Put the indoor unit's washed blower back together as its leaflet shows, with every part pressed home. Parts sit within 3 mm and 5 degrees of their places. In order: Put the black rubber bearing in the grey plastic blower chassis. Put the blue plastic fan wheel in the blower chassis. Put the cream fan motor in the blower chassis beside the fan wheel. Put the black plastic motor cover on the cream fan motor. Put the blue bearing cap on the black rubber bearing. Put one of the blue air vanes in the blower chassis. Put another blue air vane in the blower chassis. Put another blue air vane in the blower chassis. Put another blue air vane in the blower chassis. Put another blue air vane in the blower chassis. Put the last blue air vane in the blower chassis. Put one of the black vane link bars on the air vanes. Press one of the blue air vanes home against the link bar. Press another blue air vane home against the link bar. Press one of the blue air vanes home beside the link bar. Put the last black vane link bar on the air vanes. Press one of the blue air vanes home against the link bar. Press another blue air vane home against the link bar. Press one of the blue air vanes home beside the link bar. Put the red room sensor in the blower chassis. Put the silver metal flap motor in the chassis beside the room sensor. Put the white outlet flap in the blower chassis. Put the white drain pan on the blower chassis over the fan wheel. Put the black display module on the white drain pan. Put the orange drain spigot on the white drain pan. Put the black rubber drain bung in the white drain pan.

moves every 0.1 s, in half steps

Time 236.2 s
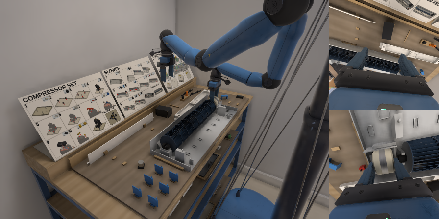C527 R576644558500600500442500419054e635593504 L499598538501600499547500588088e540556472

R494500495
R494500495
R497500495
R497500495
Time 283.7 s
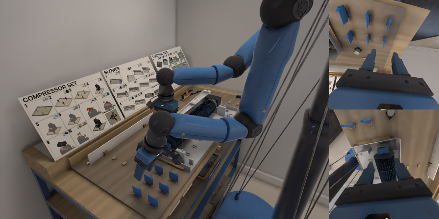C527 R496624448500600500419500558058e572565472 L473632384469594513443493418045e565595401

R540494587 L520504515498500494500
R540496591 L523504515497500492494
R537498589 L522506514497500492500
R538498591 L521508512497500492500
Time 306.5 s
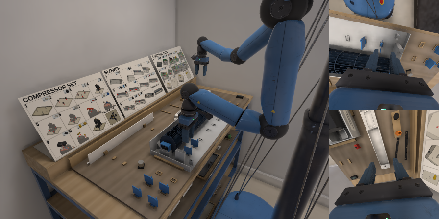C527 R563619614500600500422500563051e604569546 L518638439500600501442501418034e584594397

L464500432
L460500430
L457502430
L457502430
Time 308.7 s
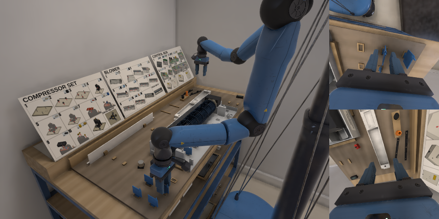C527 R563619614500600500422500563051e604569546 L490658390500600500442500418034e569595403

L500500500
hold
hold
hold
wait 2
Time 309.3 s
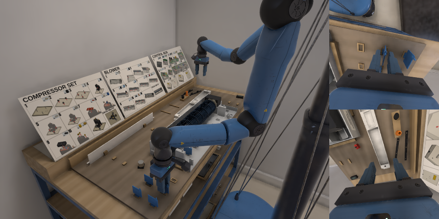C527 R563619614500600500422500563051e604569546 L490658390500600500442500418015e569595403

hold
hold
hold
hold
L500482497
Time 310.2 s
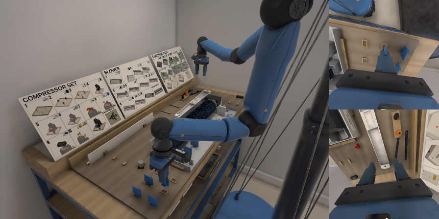C527 R563619613500600500422500563051e604569546 L490647391500600500442500418002e569595403

L512442534
L522460548
L532478558
L537486562
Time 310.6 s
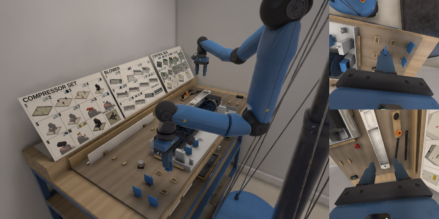C527 R563619614500600500422500563051e604569546 L495637401500600500442499418002e573595404

L537488562
L538492564
L537492567
L535492566
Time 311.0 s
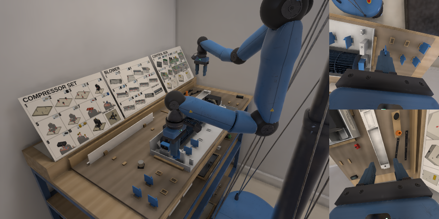C527 R563619614500600500422500563051e604569546 L503635415500600499442499418002e580595403

L534494564
L535496566
L537498567
L541500564
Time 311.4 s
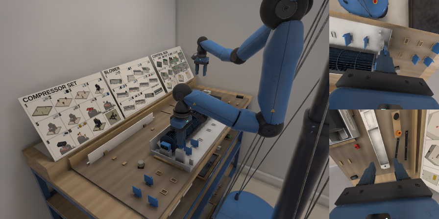C527 R563619614500600500422500563051e604569546 L511634430500600499442499418002e583595400

L544500562
L543502560
L541504557
L541506557
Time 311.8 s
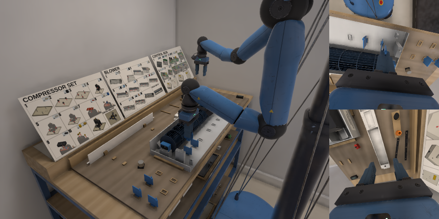C527 R563619614500600500422500563051e604569546 L520634443499600499442499418002e583595398

L543508560
L541508561
L540506563
L541506564
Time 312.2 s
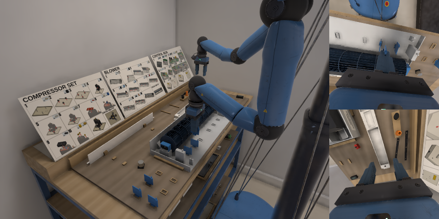C527 R563619614500600500422500563051e604569546 L530636456500600499442499418002e580595397

L544510562
L541524554
L534536547
L524546537
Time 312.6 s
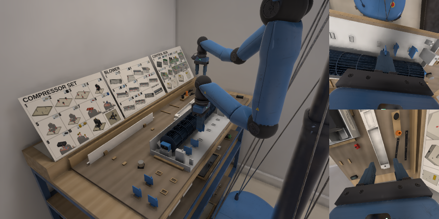C527 R563619614500600500422500563051e604569546 L538641469500600499442499418002e577595400

L516550526
L507546517
L501538509
L500532503
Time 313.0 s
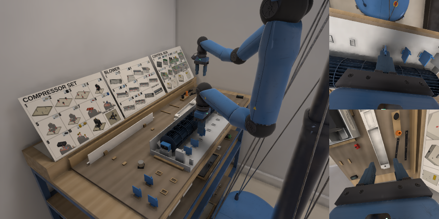C527 R563619614500600500422500563051e604569546 L540650473500600500442500418002e576595401

L500524500
L502514499
hold
hold
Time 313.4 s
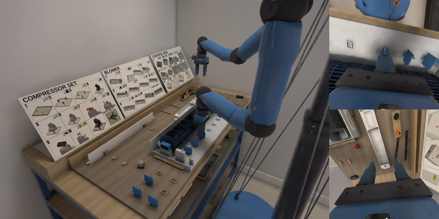C527 R563619614500600500422500563051e604569546 L541655473500600500442500418002e576595401

hold
L498500501
L496500501
L496502501
L497504500
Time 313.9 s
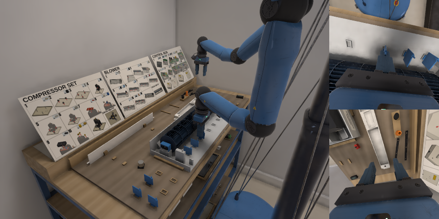C527 R563619614500600500422500563051e604569546 L540655473500600500442500418002e576595402

L499506498
L500504500
L500504500
L500504500
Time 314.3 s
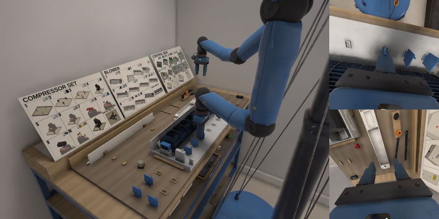C527 R563619614500600500422500563051e604569546 L540656473500600500442500418002e576595402

L499506498
L497506500
L497508500
L497506500
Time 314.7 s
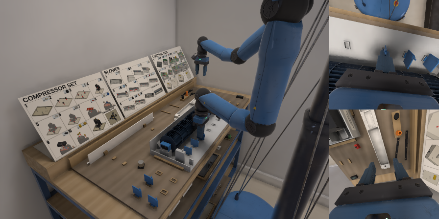C527 R563619613500600500422500563051e604569546 L540657472501600500442500418002e576595402

L496508501
hold
L498500501500500500500
L498500501501500502500
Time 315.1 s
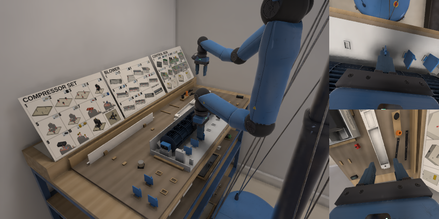C527 R563619613500600500422500563051e604569546 L540657473501600499442500418002e576595402

hold
hold
hold
hold
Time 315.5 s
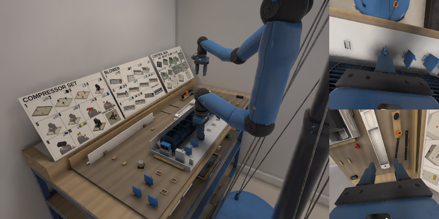C527 R563619613500600500422500563051e604569546 L540657473501600499442500418002e576595402

L497500502502500503532
hold
hold
hold
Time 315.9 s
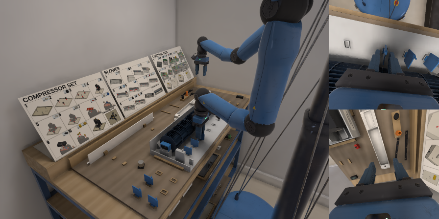C527 R563619614500600500422500563051e604569546 L539657473500600500442500418032e576595402

hold
hold
L502496499
L503482498499500498500
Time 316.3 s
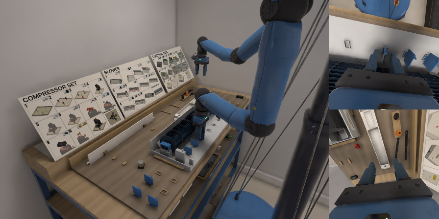C527 R563619614500600500422500563051e604569546 L540656473500600500442500418034e576595402

L502466496
L498448494500500500500
L492438489501500502500
L483444473
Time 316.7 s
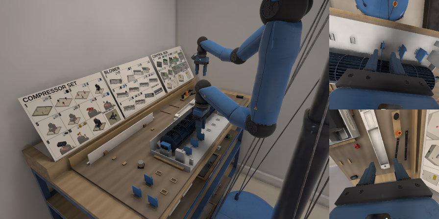C527 R563619614500600500422500563051e604569546 L539646471500600500442500419034e576595401

L473460455
L462476446
L452486443
L449492445
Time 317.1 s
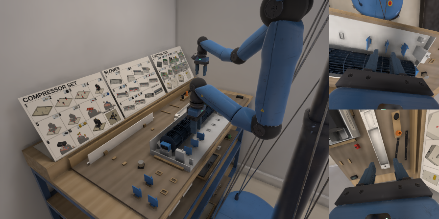C527 R563619613500600500422500563051e604569546 L529639459500600501442501418034e579595398

L449496448
L450496447
L451496444
L452498443
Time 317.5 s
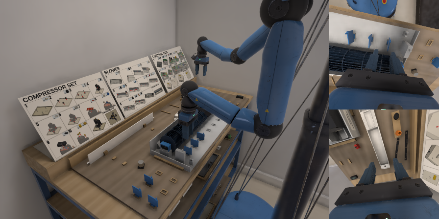C527 R563619614500600500422500563051e604569546 L519638447500600501442501418034e581595399

L451498444
L447498447
L446498448
L444500449
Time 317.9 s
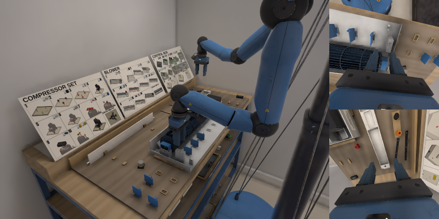C527 R563619614500600500422500563051e604569546 L507638435500600501442501418034e579595402

L444502449
L445500451
L451502449
L451500449
